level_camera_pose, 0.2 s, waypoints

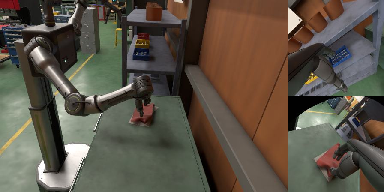R 7 555 866, 13 99 8, -17 -6 98, 34, tips 18 29 148, 28 81 149, 7 81 149, -12 48 79, -25 47 70. L -247 210 1699, 0 100 0, -100 0 2, 114, tips 18 13 147, 25 -124 148, 5 -125 149, -15 -125 145, -33 -123 122. Camera 1707, 2 47 88, 100 -5 0
R502639466513599508483494598034t500500500i500500500m500500500r500500500l500500500 L438552675500600500400500502114t500500500i500500500m500500500r500500500l500500500

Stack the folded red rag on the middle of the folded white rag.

R503634470510599505498495600034i500501500l500500499
